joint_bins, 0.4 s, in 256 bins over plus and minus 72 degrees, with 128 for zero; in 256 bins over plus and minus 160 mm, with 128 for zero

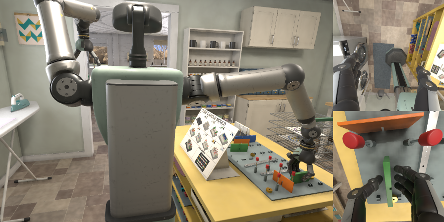R joints 55 121 -113 77 -39 27 53, 1 -802 887, 1 0 -100, 100 6 1, 26, tips 0 -22 146, 23 21 147, 0 21 147, -23 21 147. L joints 159 17 -147 83 -83 66 -145, 509 227 1364, 0 0 -100, 0 -100 0, 126, tips 0 76 145, 23 -74 147, 0 -74 147, -23 -74 147. Torso joints 785. Base. Camera -689 38 1432, 94 -22 -26, -22 -98 3

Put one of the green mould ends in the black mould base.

129 127 126 127 129 128 128 52 128 128 128 128 128 128 128 128 128 128 128 128 128 128 128 128 128 128 128 255 128 128 128 128 128 128 128 128 128 128 128 128 128 128 128 128
